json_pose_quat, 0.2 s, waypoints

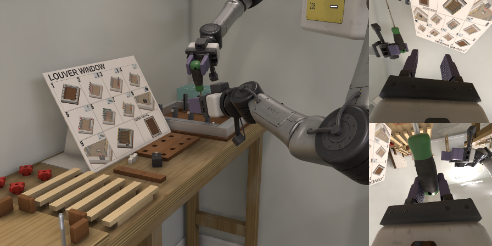R 365 -235 258, 38 82 -43, -90 43 1, 33. L 373 -47 197, 52 -83 -18, 84 54 -7, 52. Base. Camera 527 1003 453, -10 -95 -28, -99 10 0
{"right": {"position": [0.365, -0.235, 0.258], "rotation": [0.448, -0.448, 0.718, 0.289], "gripper": 0.033}, "left": {"position": [0.373, -0.047, 0.197], "rotation": [0.548, 0.348, 0.686, -0.328], "gripper": 0.052}, "base": [0.000, 0.000, 0.000]}

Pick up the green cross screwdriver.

{"right": {"position": [0.386, -0.193, 0.254], "rotation": [0.482, -0.441, 0.692, 0.307], "gripper": 0.024}, "left": {"position": [0.367, -0.073, 0.201], "rotation": [0.575, 0.369, 0.635, -0.360]}}
